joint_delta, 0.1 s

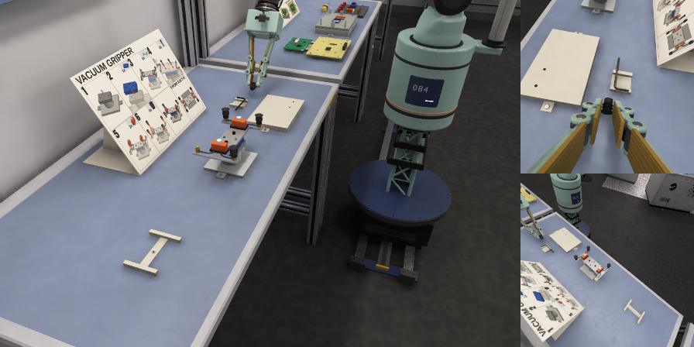R joints 69 42 122 83 34 29, 452 -588 60, 57 4 -82, 7 -100 0, 21. Torso joints 155. Base. Camera 1777 -49 682, -75 -29 -59, -36 93 0

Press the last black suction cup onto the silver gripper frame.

R496497497489499493479 B500500500
